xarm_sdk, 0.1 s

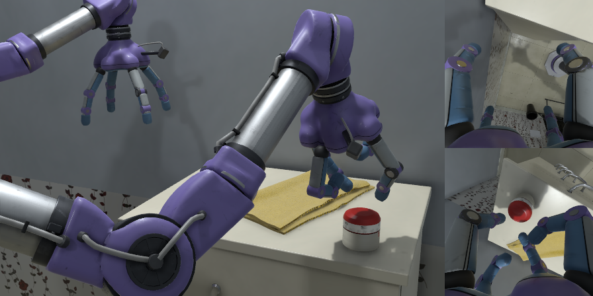R 703 -558 104, 38 -6 -92, 17 99 0, 44, tips 0 -52 179, 34 0 132, 0 12 179, -34 0 132. L 772 70 159, 1 -3 -100, -32 -95 2, 195, tips 0 110 179, 110 0 179, 0 -110 179, -110 0 179. Camera -76 -865 404, 77 58 -27, 59 -80 -3
right.set_servo_cartesian([702.7, -558.3, 103.7, 180.0, 22.6, 170.4])
right.set_gripper_position(192)
right.move_thumb(0.0, -52.0, 178.7)
right.move_index(34.2, 0.2, 132.5)
right.move_middle(0.2, 11.7, 179.0)
right.move_ring(-34.5, 0.0, 131.9)
left.set_servo_cartesian([772.3, 70.4, 159.2, 178.7, -1.3, -18.8])
left.set_gripper_position(850)
left.move_thumb(0.0, 109.8, 178.8)
left.move_index(109.9, 0.0, 178.8)
left.move_middle(0.0, -109.8, 178.8)
left.move_ring(-109.9, 0.0, 178.8)

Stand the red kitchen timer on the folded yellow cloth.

right.set_servo_cartesian([669.2, -572.5, 100.5, 180.0, 19.9, 170.4])
right.move_thumb(0.0, -52.2, 178.8)
right.move_index(34.3, 0.2, 132.4)
right.move_middle(0.2, 11.6, 179.0)
right.move_ring(-34.7, -0.5, 131.8)
left.set_servo_cartesian([772.2, 70.4, 159.3, 178.8, -1.2, -18.8])
